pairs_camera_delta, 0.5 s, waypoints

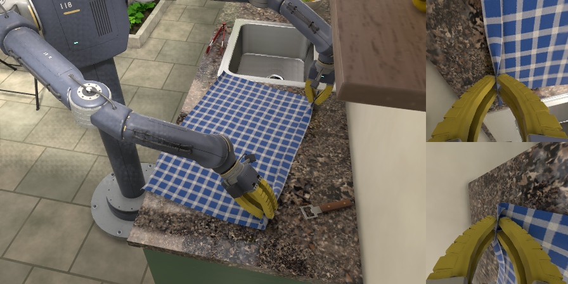R 157 195 903, 65 73 21, -60 33 73, 1. L 389 -159 1251, -1 68 73, -90 -32 29, 1. Camera 837, 0 -68 -73

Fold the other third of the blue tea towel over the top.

R: position x=-1 y=-20 z=-27 rotation rx=+1.0 ry=-1.4 rz=+1.2 grip=-1 | L: position x=+2 y=-21 z=-28 rotation rx=-2.6 ry=+3.6 rz=-3.3 grip=-1
